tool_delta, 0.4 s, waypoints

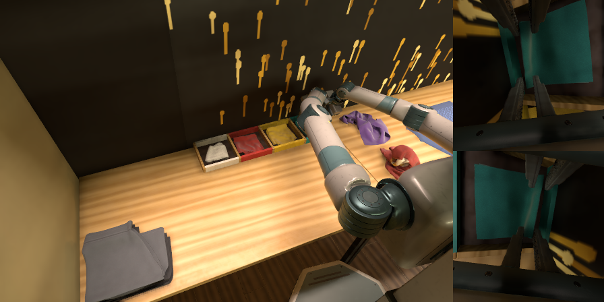R 509 1046 1238, -26 91 33, -30 -40 87, 19. L 410 1049 1215, -7 91 40, 30 40 -87, 19. Base. Camera 1097, -1 73 68, 100 1 0

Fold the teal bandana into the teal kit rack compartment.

R503519455492501498500 L498484450508501501500 B500500500
